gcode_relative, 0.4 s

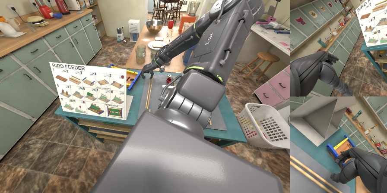R 335 -522 107, 2 -5 -100, 94 34 0, 30, tips 13 18 104, 20 61 105, 5 61 105, -9 33 56, -18 32 50. L 532 171 192, 25 -6 -97, -93 25 -26, 81, tips 13 10 103, 18 -89 104, 3 -90 105, -11 -90 102, -24 -88 86. Base. Head -60 52. Camera 90 -66 557, 31 -53 -79, -87 -50 0

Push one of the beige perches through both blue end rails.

T1 G91 G1 X-2.2 Y-1.7 Z-27.9 A1.0 B0.6 C1.1 S23.0
T1 M100 (thumb) 0.6 8.2 -1.3
T1 M100 (index) -0.9 -3.6 -0.5
T1 M100 (middle) 0.0 -2.5 -0.5
T1 M100 (ring) 0.0 0.1 -1.0
